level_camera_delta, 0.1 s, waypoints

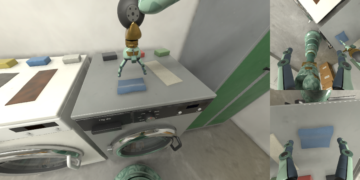R -9 185 287, 0 100 0, -98 0 -18, 83, tips 0 -49 97, 0 49 97. L -248 -124 130, 0 100 0, 57 0 82, 83, tips 0 50 96, 0 -49 97. Head -55 43. Camera 283, 0 68 73, 100 0 0

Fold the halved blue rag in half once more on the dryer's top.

R501469494500500500500t500500500i500500500 L500501501500500500500 E500496
